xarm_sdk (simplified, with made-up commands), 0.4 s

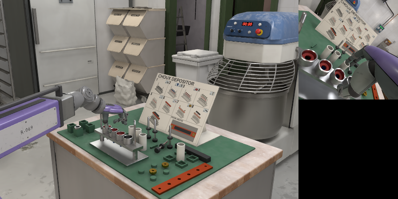R 700 219 1047, 26 -2 -97, 96 -6 26, 60, tips 15 10 122, 24 86 123, 6 86 123, -9 31 78, -18 32 71. Base. Camera -36 -784 1550, 65 70 -30, 74 -68 0
arm.set_servo_cartesian([700.1, 219.3, 1047.0, 164.9, 0.1, 86.2])
arm.set_gripper_position(551)
arm.move_thumb(14.7, 10.3, 121.8)
arm.move_index(23.6, 85.7, 123.0)
arm.move_middle(6.4, 85.7, 122.9)
arm.move_ring(-8.6, 31.4, 78.4)
arm.move_little(-18.4, 31.8, 70.7)
base.move(0.0, 0.0, 0.0)

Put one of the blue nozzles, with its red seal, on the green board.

arm.set_servo_cartesian([696.7, 219.9, 1043.6, 160.1, 0.2, 86.7])
arm.set_gripper_position(690)
arm.move_thumb(14.8, 2.8, 121.7)
arm.move_index(23.6, 92.1, 122.5)
arm.move_middle(6.4, 92.1, 122.9)
arm.move_ring(-8.6, 31.1, 78.1)
arm.move_little(-17.6, 32.2, 70.3)
base.move(-0.1, 0.1, 0.0)
